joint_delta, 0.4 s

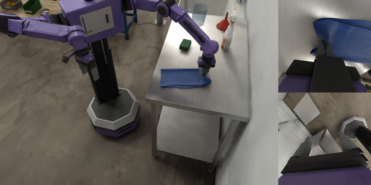R joints 140 46 54 109 -38 -92 -31, 492 -193 1182, 17 0 -98, -92 -35 -16, 86. L joints 106 21 -7 46 20 -69 -35, 617 468 942, 0 0 -100, -51 -86 0, 8. Torso joints 838. Camera 1306 -314 1951, -58 27 -77, 48 88 -5

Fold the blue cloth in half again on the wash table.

L666465468669477510526497
